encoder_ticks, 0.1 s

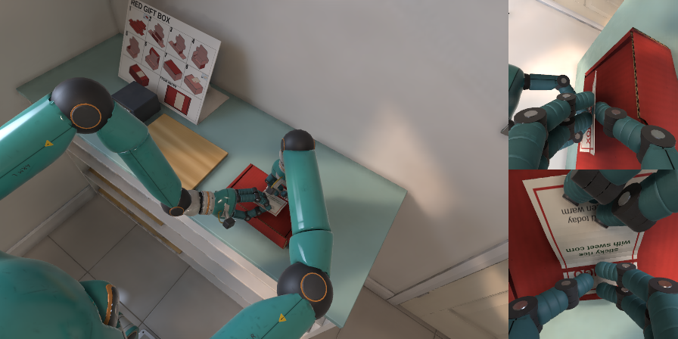R joints 98 40 -62 62 82 -91 -48, 635 -132 905, 6 5 -100, 1 100 5, 1, tips 0 -8 141, 12 10 143, -12 10 144. L joints 138 17 -142 106 164 55 4, 558 -124 922, 68 -67 -32, -44 -2 -90, 0, tips 0 7 145, 12 -6 146, -12 -7 146. Torso joints 432. Base. Camera 214 -292 1645, 48 30 -82, 60 -80 7
3165,2507,1341,2748,2984,1017,1500,1,0,-8,141,12,10,143,-12,10,144,3620,2236,431,3254,3914,2676,2098,0,0,7,145,12,-6,146,-12,-7,146,432,0,0,2048

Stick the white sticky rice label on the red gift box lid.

3160,2506,1338,2746,2981,1022,1497,15,0,-16,145,12,16,146,-12,16,147,3621,2236,431,3253,3914,2673,2098,1,0,10,145,12,-9,146,-12,-10,146,431,0,0,2048
